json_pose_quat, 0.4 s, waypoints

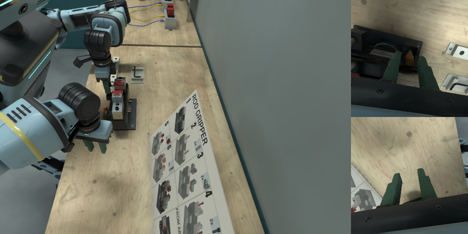R 441 -281 126, 0 0 -100, -100 9 0, 30. L 396 22 109, 1 0 -100, -15 99 -1, 30. Base. Camera 649 -618 694, 4 65 -75, 100 3 9
{"right": {"position": [0.441, -0.281, 0.126], "rotation": [0.001, 0.676, -0.737, -0.002], "gripper": 0.030}, "left": {"position": [0.396, 0.022, 0.109], "rotation": [0.003, -0.075, 0.997, -0.003], "gripper": 0.030}, "base": [0.000, 0.000, 0.000]}

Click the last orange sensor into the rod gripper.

{"left": {"position": [0.394, 0.041, 0.157], "rotation": [0.002, -0.075, 0.997, -0.002]}}
